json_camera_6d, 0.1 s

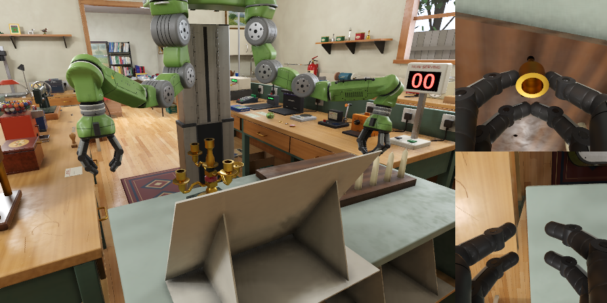R -349 42 780, 2 94 33, 89 -17 42, 29, tips 18 -23 147, 18 22 147, -18 22 147, -18 -22 147. L 546 7 1070, -18 96 20, 54 27 -80, 23, tips 18 20 146, 18 -19 146, -18 -6 142, -18 6 142. Base. Camera 1321, -2 -94 -33
{"right": {"position": [-0.349, 0.042, 0.780], "rotation": [-0.448, -0.290, 0.846, 0.894, -0.167, 0.417], "gripper": 0.029, "thumb": [0.018, -0.023, 0.147], "index": [0.018, 0.022, 0.147], "middle": [-0.018, 0.022, 0.147], "ring": [-0.018, -0.022, 0.147]}, "left": {"position": [0.546, 0.007, 1.070], "rotation": [0.824, 0.039, 0.565, 0.535, 0.270, -0.800], "gripper": 0.023, "thumb": [0.018, 0.020, 0.146], "index": [0.018, -0.019, 0.146], "middle": [-0.018, -0.006, 0.142], "ring": [-0.018, 0.006, 0.142]}, "base": [0.000, 0.000, 0.000]}

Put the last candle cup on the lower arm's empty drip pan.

{"right": {"position": [-0.349, 0.042, 0.780], "rotation": [-0.448, -0.290, 0.846, 0.894, -0.166, 0.417], "gripper": 0.030, "thumb": [0.018, -0.023, 0.146], "index": [0.018, 0.023, 0.147], "middle": [-0.018, 0.023, 0.147], "ring": [-0.018, -0.023, 0.147]}, "left": {"position": [0.545, -0.007, 1.066], "rotation": [0.824, 0.040, 0.565, 0.535, 0.273, -0.799], "gripper": 0.009, "thumb": [0.018, 0.008, 0.142], "index": [0.018, -0.002, 0.140], "middle": [-0.018, -0.003, 0.141], "ring": [-0.018, 0.003, 0.141]}, "base": [0.000, 0.000, 0.000]}
